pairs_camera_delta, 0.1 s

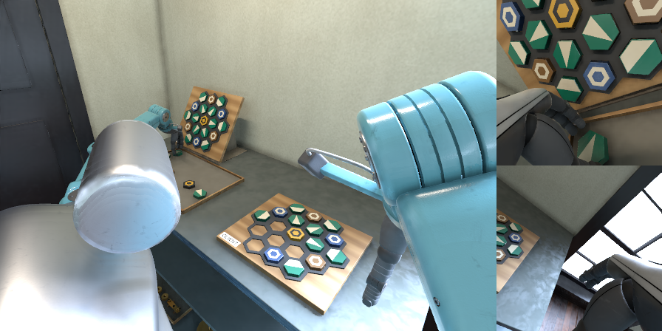R 183 128 317, -3 89 46, 83 -24 51, 96, tips 15 -12 123, 21 106 124, 4 106 125. L -336 -80 1244, -3 89 46, -16 45 -88, 51, tips 15 -14 125, 21 -79 125, 4 -80 125. Base. Camera 550, 3 -89 -46

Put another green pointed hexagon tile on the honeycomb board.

L: position x=+0 y=+5 z=+2 grip=+1 thumb thumb_x=+0 thumb_y=+0 thumb_z=+0 index index_x=+0 index_y=+0 index_z=+0 middle middle_x=+0 middle_y=+0 middle_z=+0 | base forward=+0 left=+0 turn_left=+0.0
